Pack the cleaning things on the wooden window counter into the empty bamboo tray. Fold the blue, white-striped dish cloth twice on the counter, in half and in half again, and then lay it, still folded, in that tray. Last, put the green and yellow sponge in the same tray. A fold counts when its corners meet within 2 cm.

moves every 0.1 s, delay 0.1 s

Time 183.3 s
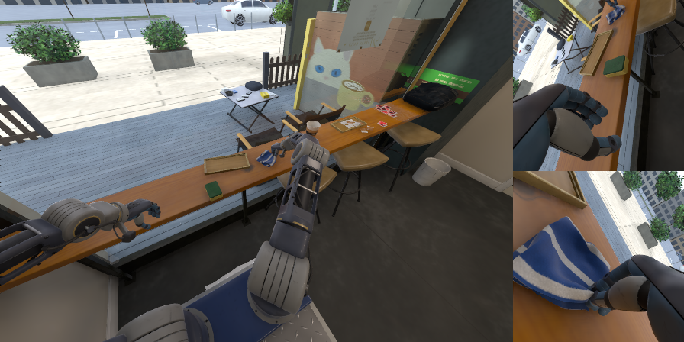C546 R534676453498600510430492571000t509538605i516546606m503537604r490538602e550597359 L419631320500600500477500403028t512481604i518440605m503441605r490440602e391560220 E472546

hold
hold
R500498500
Rt505516494i501487495m501499499r500503501
R500497500t504501499i502500500m500509501r500507500
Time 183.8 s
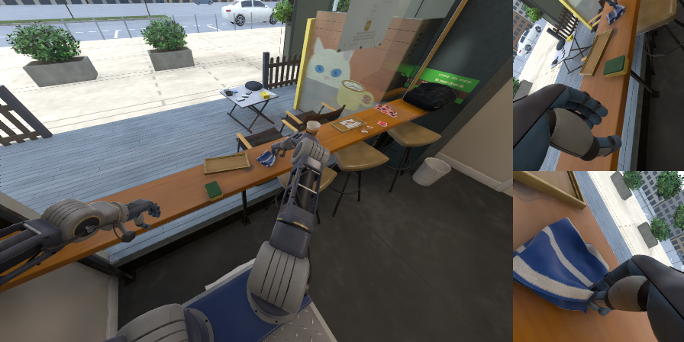C546 R534676453498600510430492571000t509538605i516546606m503537604r490538602e549596359 L419631320500600500477500403028t512481604i518440605m503441605r490440602e391559220 E472546

R500497500t503486500i502509499m499519502r499515501
Rt503484500i500512499m500521501r500517501
Rt501481499i500513498m501512500r500511500
Rt500489499i500508499m501508499r501507499
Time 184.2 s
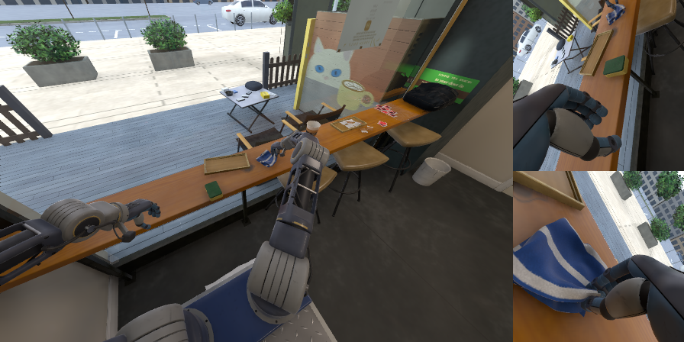C546 R534675454498600509430492571016t513526605i518555606m502555605r489554603e549596360 L419631320500600500477500403028t512481604i518440605m503441605r490440602e391559220 E472546

R500498499t500495500i500503500m501504500r500505499
Rt500499500
R500496499
R501494499
